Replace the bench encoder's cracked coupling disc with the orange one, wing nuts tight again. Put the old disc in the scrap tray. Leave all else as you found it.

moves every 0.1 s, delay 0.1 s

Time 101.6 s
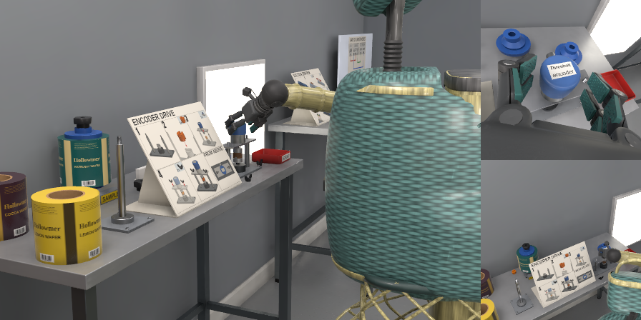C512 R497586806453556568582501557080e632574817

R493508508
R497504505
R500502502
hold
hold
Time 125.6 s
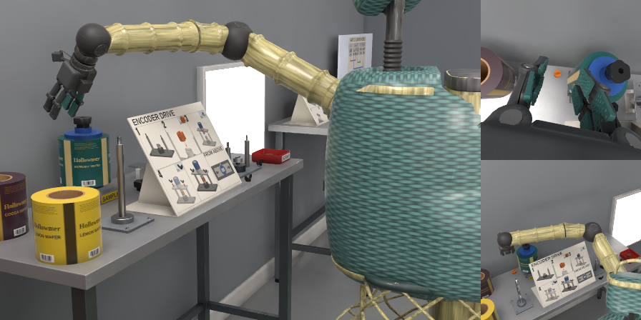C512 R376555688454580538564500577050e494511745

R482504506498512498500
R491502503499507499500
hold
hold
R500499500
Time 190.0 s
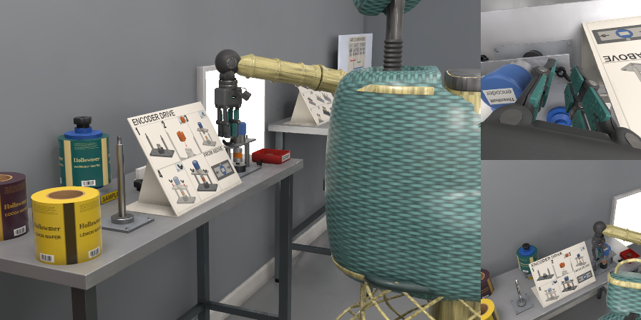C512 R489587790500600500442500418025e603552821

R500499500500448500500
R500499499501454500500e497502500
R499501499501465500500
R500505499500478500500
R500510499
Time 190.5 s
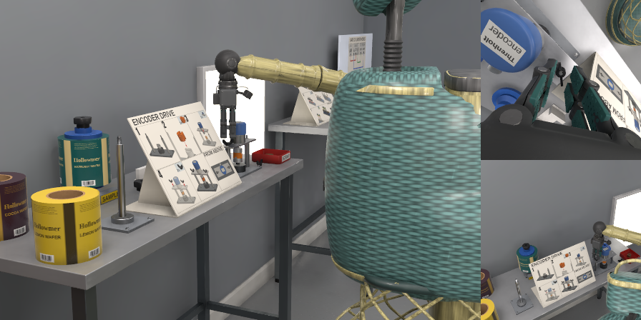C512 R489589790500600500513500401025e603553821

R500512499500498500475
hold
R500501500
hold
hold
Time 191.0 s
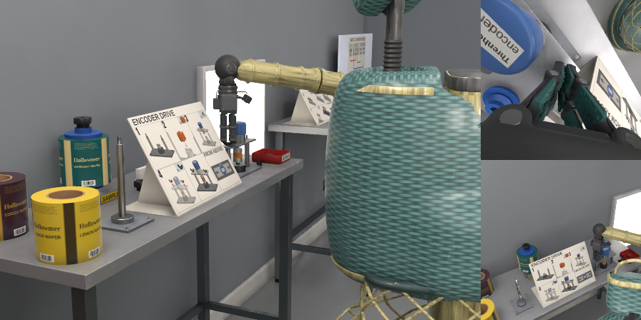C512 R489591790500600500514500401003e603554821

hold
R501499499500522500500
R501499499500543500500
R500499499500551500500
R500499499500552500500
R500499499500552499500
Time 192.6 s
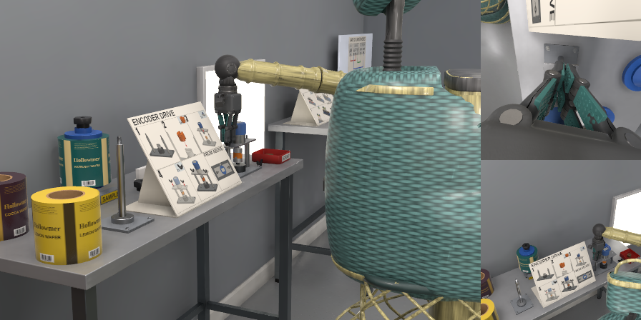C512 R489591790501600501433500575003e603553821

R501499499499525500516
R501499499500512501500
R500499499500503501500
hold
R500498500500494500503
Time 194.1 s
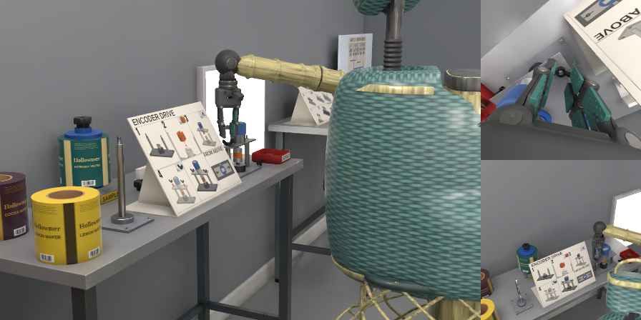C512 R489587790500600500415500447025e602553821

R500500499500448501500
R500499499500448500500
R500499499501449500500
R500500499501454500500
R500500499500465500500
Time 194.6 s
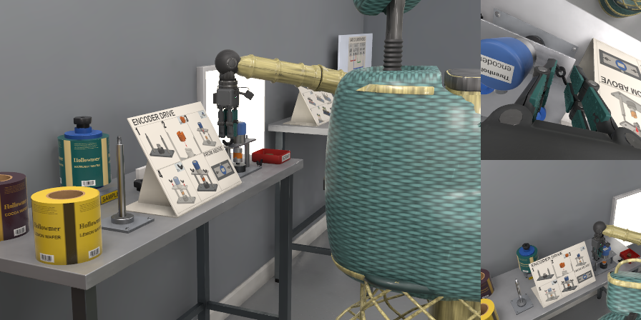C512 R489587790500600500486500401025e603553821

R500504499500478500500
R500511499
R500512499500498500475
R500506500
hold
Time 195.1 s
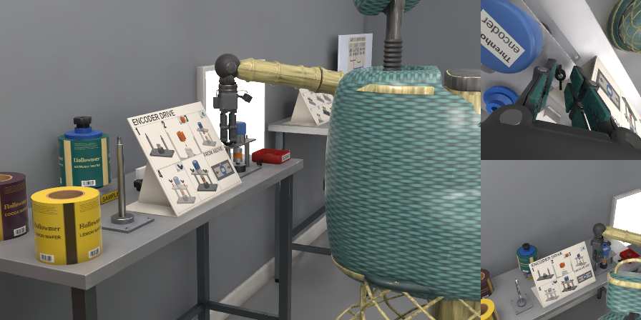C512 R489591790500600500514500401004e603553821

hold
hold
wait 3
R500500499500522500500
R500500499500543500500e499502500
R500500499500551500500
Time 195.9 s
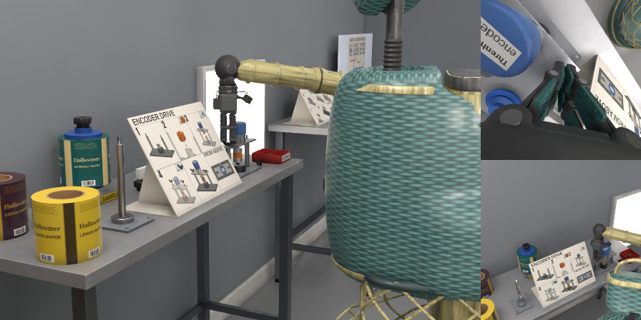C512 R489591790500600500491500400003e603554821

R500500500500551500500
R500500500499551500500
R500500500499552499500
R500500500499552499500
R500500500499552499500
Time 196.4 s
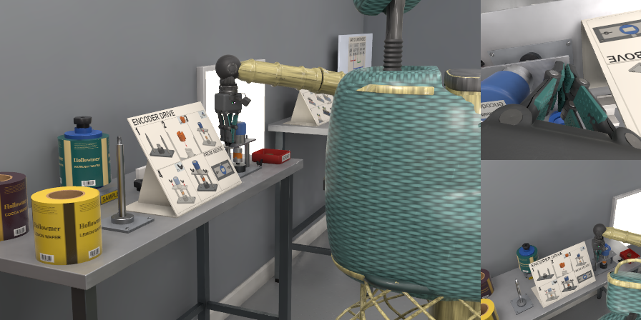C512 R489591790500600500413500451003e603553821

R500500500499551499500
R500500500499551499500e498502500
R500500500499552500500
R501500500499552500500
R501500500499551500500
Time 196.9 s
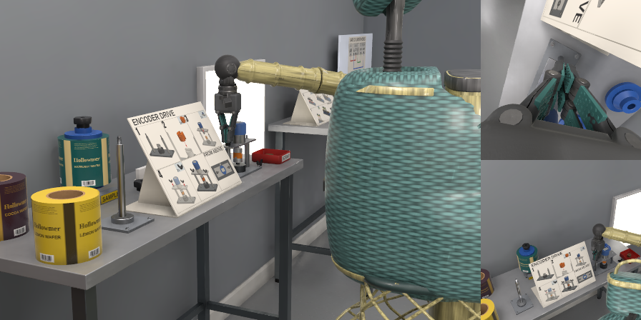C512 R488592790500600501415500553003e603553821

R501500500499548500500
R501500500499538500500
R501500500499525500516
R501500500500512501500
R501499500500503501500
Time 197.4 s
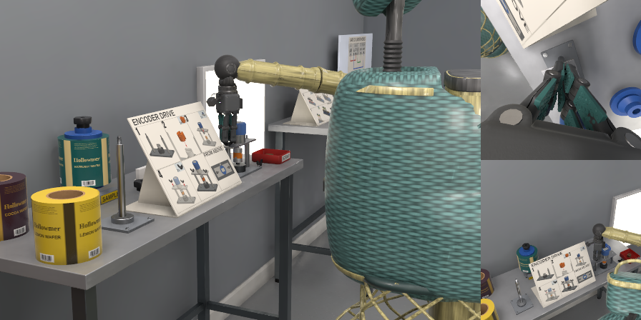C512 R489592790501600500459500591011e603553821

R500499499
R499497498500493500503
R500491499500474500500
R500485499500457500500
R500489499500450500500
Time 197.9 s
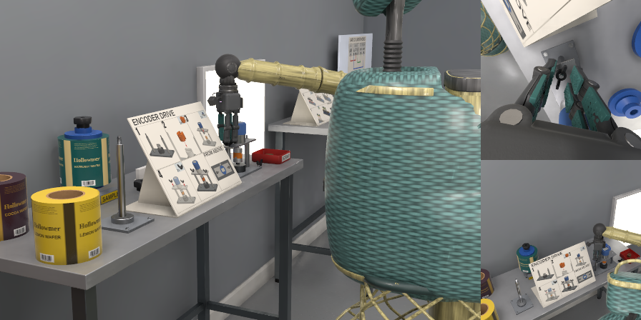C512 R489588790500600500430500572025e603552821

R500496499500448500500
R500500499500448501500
R500500499501449501500e500505501
R500500499501449500500
R500500499500448500500
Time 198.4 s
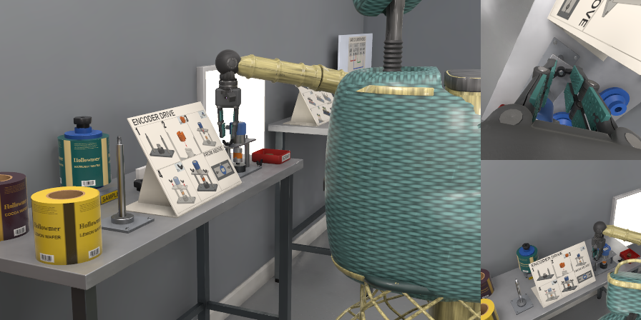C512 R489587790500600500400500492025e603553821

R500499499500448501500
R500499499501449501500
R500499499501449500500
R500499499500449500500
R500499500500449500500
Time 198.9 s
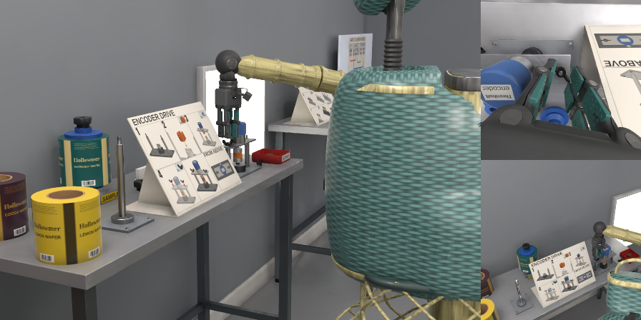C512 R489587790500600500450500413025e603553821

R500500500501454501500
R500501499501465501500
R500505499500478500500
R500511499500490500500
R500512499500498500475
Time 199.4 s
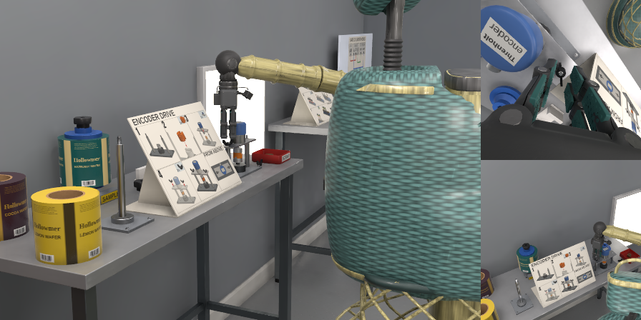C512 R489590790500600500514500401025e603554821

R500506499
hold
hold
hold
hold
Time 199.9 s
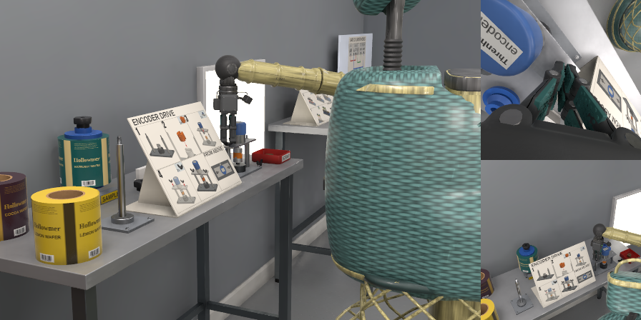C512 R489592790500600500513500401003e603554821

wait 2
R500499499500521500500
R500499499500543499500
R500499499500551499500
R500499500499551499500e499501500
R500499500499551499500
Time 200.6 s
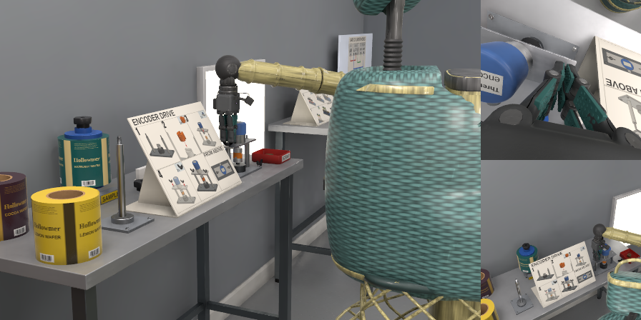C512 R489592790499600500438500421003e604554821

R500499500499552499500
R500499500499552499500
R500499500499552499500
R500499500499551499500
R500499500499551499500
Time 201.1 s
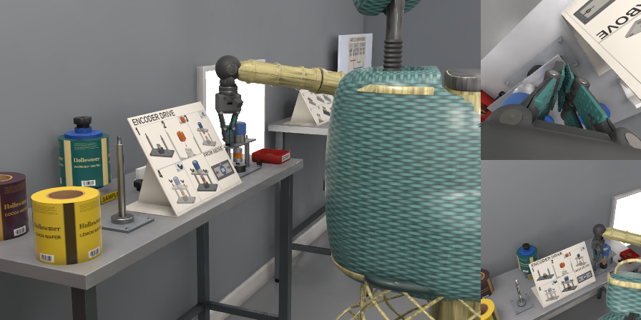C512 R489592790500600501400500507003e603553821

R500499500499552500500e499502500
R501499500499552500500
R501499500499551500500
R501499500499548500500
R501499500499538500500
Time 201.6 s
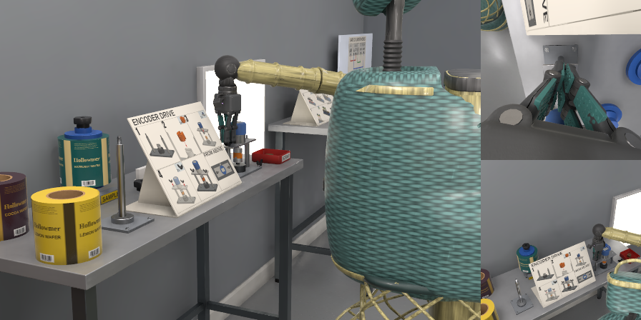C512 R488592790501600501440500580003e603553821

R501499500499525501516
R501499500499512501500
hold
R500500499500500500500
R499498499501493500503
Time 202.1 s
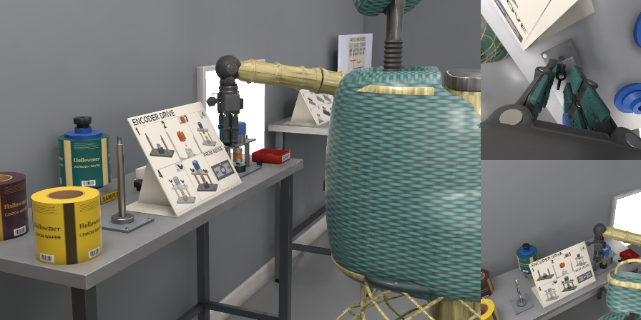C512 R489592790500600500460500592022e604553821

R500491499501474500500
R500485499500457500500
R500489499500449500500
R500496499500448501500
R500499499500449501500e499503500
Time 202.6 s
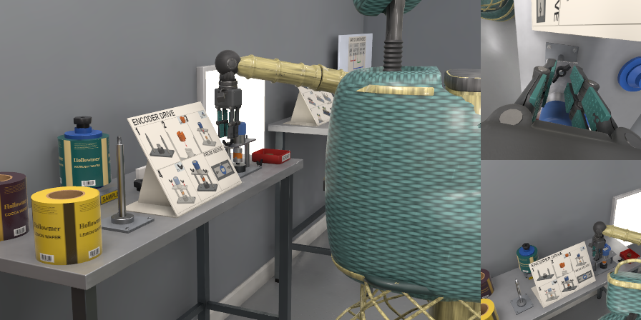C512 R489588790500600500405500531025e603552821

R500499499500449500500
R500500499501448500500
R500499499501448501500
R500499499500449500500
R500500499500449500500
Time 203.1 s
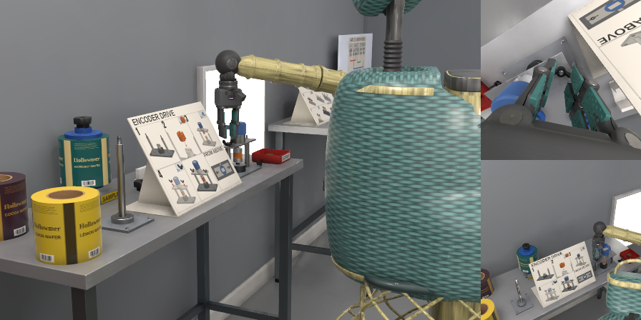C512 R489587790500600500421500439025e603553821

R499500499501449500500
R500499499501449501500
R501499499500448501500
R501500499500454500500
R500501499500465500500
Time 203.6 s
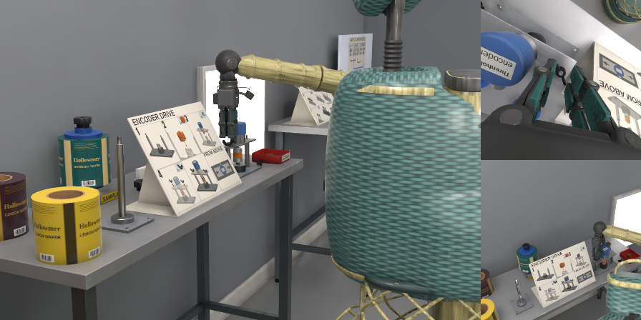C512 R489588790500600500500500400025e603553821

R499505499500478500500
R500511499500490500500
R500512499501498500475
R500506500
hold
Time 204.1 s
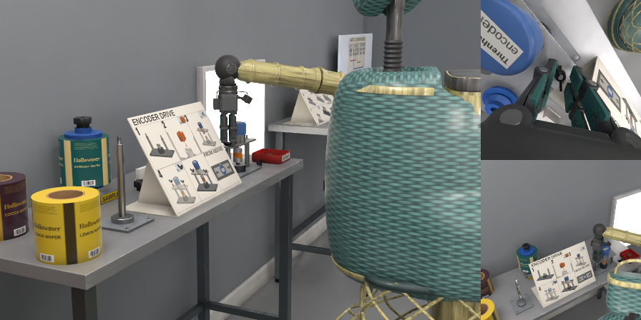C512 R489592790500600500514500401003e603554821

hold
hold
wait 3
R500499499500521500500e501504501
R500499499500542500500
R500499500499549500500
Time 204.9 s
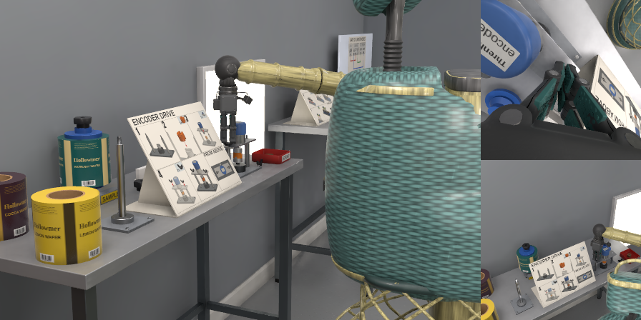C512 R489592790500600500492500400003e603554821

R500499500499550500500
R500499500500550500500
R500499500500550499500
R500499500500550499500
R500499500499550499500
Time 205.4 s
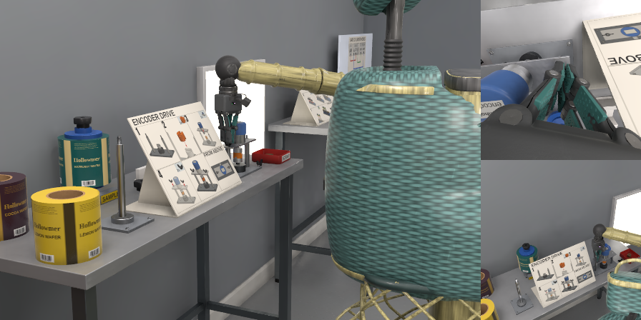C512 R489592790500600501410500456003e603554821

R500499500499551500500
R500499500499551500500
R501499500499544499500
R501499500499533499500
R501499500499522500500
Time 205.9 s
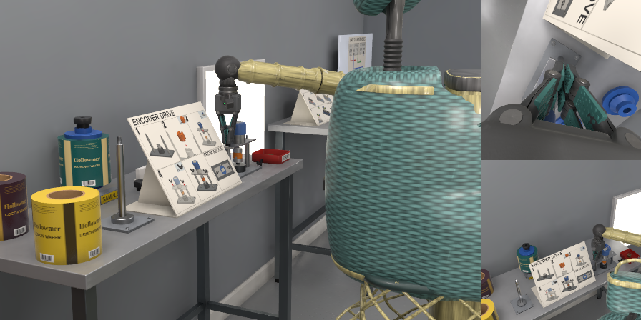C512 R488592790500600501407500536003e603553821

hold
hold
hold
R501499500499502500516
hold
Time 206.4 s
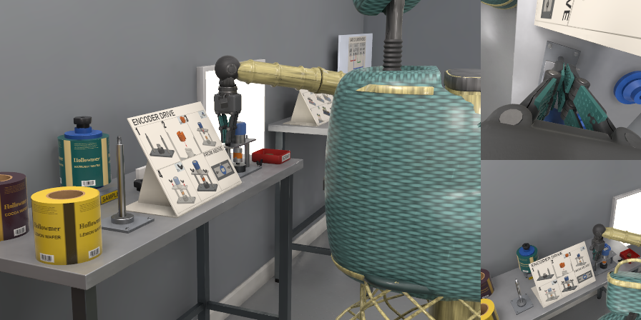C512 R489592790500600500410500543011e603553821

hold
hold
hold
hold
R500493499
R499486499e496499500
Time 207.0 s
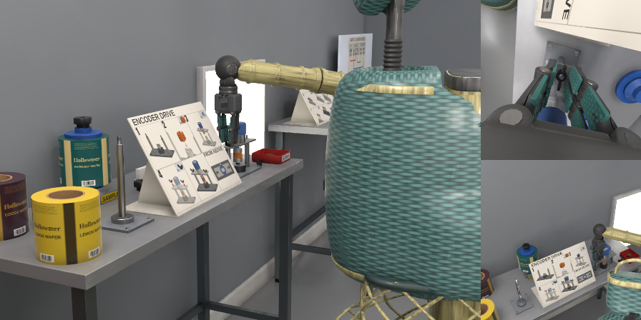C512 R489591790500600500410500544022e603553821

R499475499501501500500e495497500
R498465500500502500500
R497456502500502500500
R498453505500503500518
R505461511
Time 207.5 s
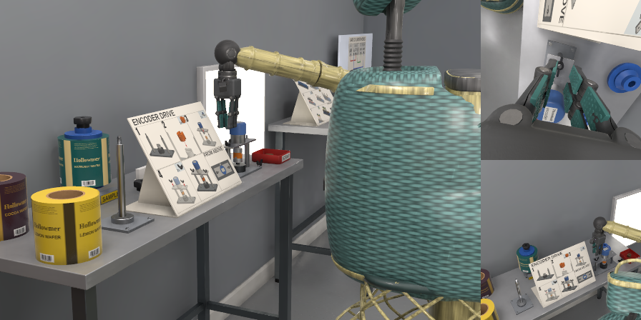C512 R488572791500600500412500547025e600548820

R513474519
R525491530500498500500
R533505537501495500500
R538513541501494500500
R539516542501494499500
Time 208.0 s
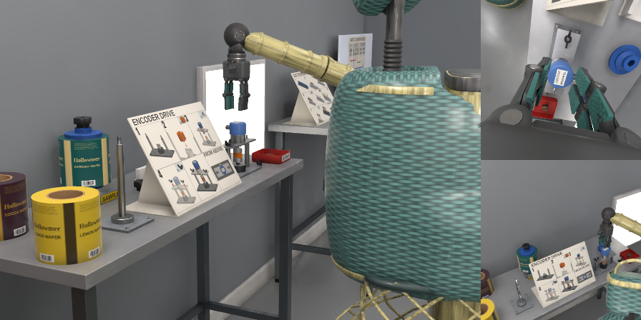C512 R501568808499600500410500543040e612556820

R539518542501494499500
R538519541501495500500
R532524537500497500500
R523531532
R510541524501502499500
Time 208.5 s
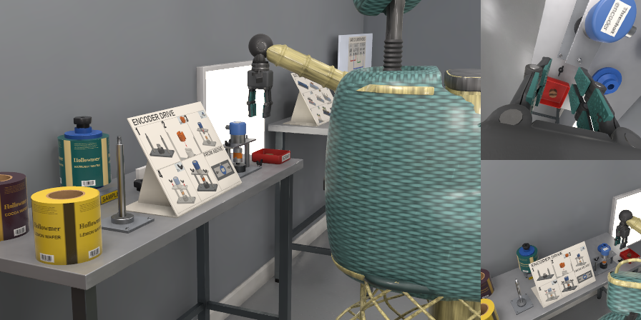C512 R518579829499600499407500536040e629570818

R500547518501506499500
R494549512501508499500
R491547507501508500500
R492537503501506500500
R493525500501505501500
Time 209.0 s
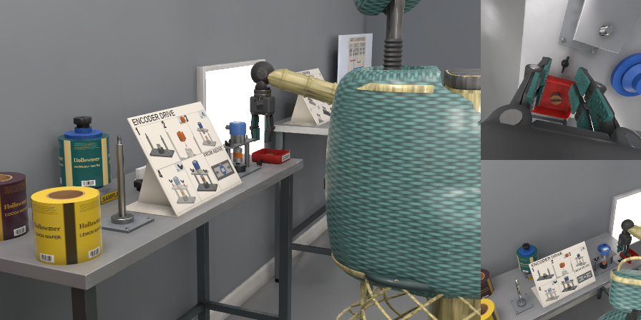C512 R517606839501600499412501547040e632573817

R495512497
hold
R499498496501500500500
hold
R499499497500500500484
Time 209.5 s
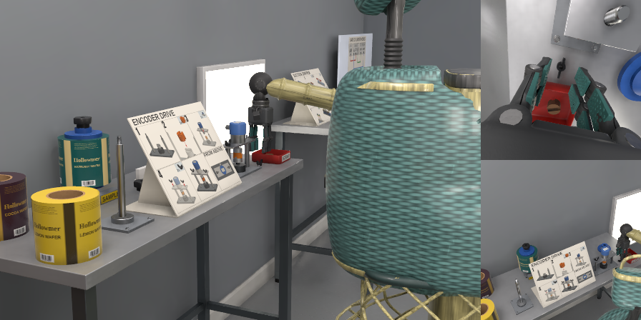C512 R516609839500600500413500549040e632573817

R499503497
R499508498
R500513499e504500499
R500515500
R500516500
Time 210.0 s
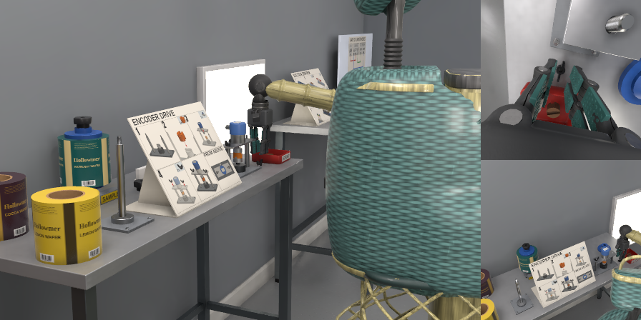C512 R516613838500600500413500549024e633573817

R500516500
R501514500
R500510500
R500505501
hold
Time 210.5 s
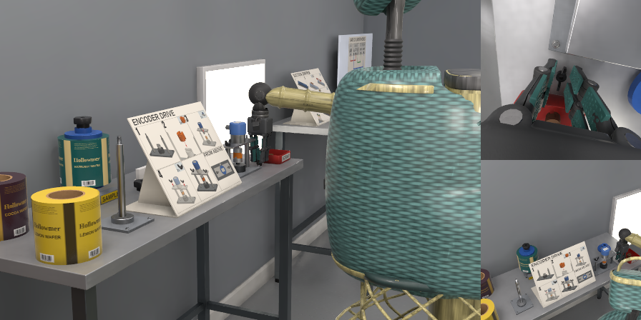C512 R516619838500600500413500549024e634574817

hold
R500501499
hold
hold
hold
